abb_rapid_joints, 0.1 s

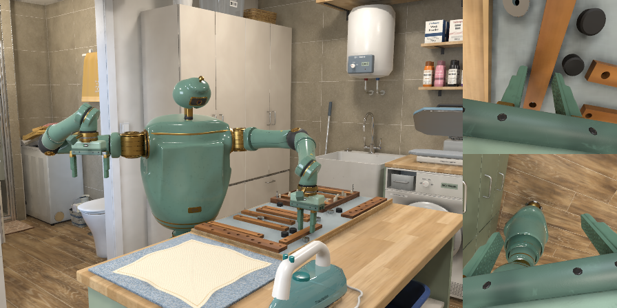R joints 99 102 -59 133 -126 146 -173, 267 -420 212, 0 0 -100, -50 -87 0, 110. L joints 106 31 -115 64 131 -88 -7, 616 266 32, 0 0 -100, -88 -47 0, 36. Torso joints 290. Base. Camera 1829 -498 497, -92 37 -14, 37 93 0
T_ROB_R: MoveAbsJ [98.8,102.1,-58.9,133.5,-126.1,145.7,-172.6], vmax, fine, tool0;
T_ROB_R: g_MoveTo 110.0;
T_ROB_L: MoveAbsJ [106.4,30.9,-114.6,63.6,131.4,-88.3,-6.9], vmax, fine, tool0;
T_ROB_L: g_MoveTo 35.8;
Set_torso [289.8];
Set_base [0.0,0.0,0.0];

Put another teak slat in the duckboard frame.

T_ROB_L: MoveAbsJ [106.3,30.8,-114.5,63.6,131.4,-88.4,-7.2], vmax, fine, tool0;
T_ROB_L: g_MoveTo 0.0;
